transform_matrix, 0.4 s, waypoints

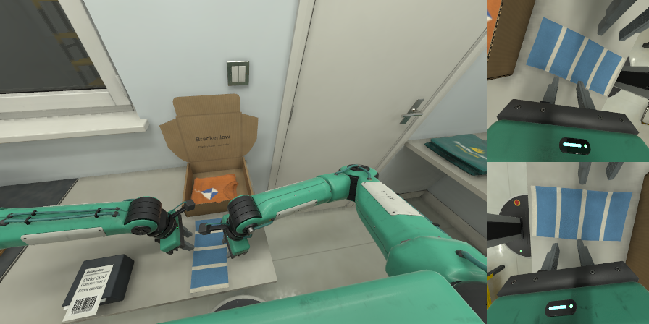R 340 9 71, -1 26 -97, 97 23 5, 36. L 380 137 73, 2 -31 -95, -97 -22 5, 36. Base. Camera 137 -12 646, 72 -11 -68, -15 -99 0
right matrix: -0.231 0.973 -0.010 0.340 0.939 0.225 0.260 0.009 0.255 0.051 -0.966 0.071; gripper: 0.036
left matrix: 0.227 -0.974 0.022 0.380 -0.926 -0.222 -0.306 0.137 0.303 0.049 -0.952 0.073; gripper: 0.036
base: 0.000 0.000 0.000

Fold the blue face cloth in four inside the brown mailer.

right matrix: -0.017 1.000 -0.005 0.363 0.964 0.018 0.266 0.020 0.266 0.000 -0.964 0.039
left matrix: 0.020 -1.000 -0.006 0.369 -0.960 -0.018 -0.279 0.129 0.279 0.011 -0.960 0.040
